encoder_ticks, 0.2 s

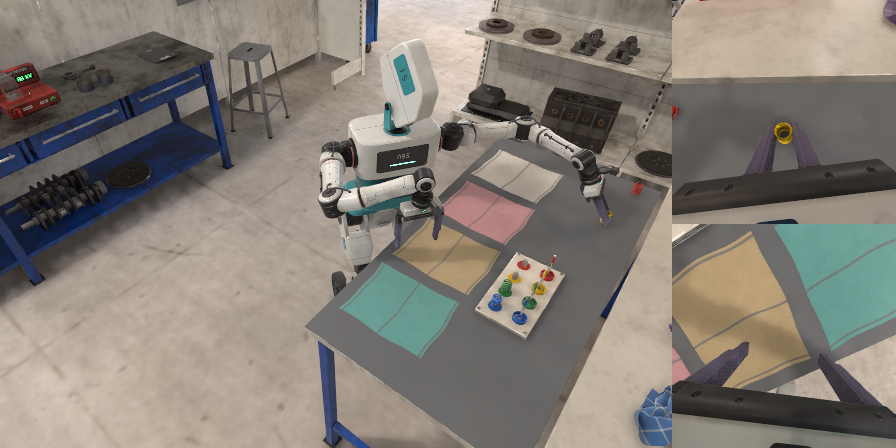R joints 94 19 -72 93 -85 109 -104, 438 -52 921, 0 0 -100, 0 -100 0, 128. L joints 73 88 -67 83 66 -69 42, 482 703 870, 41 40 -82, 70 -71 0, 29. Torso joints 229. Base. Camera 1481 -597 2052, -72 18 -67, 26 97 -2
3121,2259,1225,3105,1084,3285,862,128,2881,3048,1282,2987,2797,1266,2530,29,229,0,0,2048

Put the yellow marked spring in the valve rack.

3121,2260,1225,3105,1084,3285,863,128,2904,3039,1308,2979,2794,1223,2511,21,229,0,0,2048
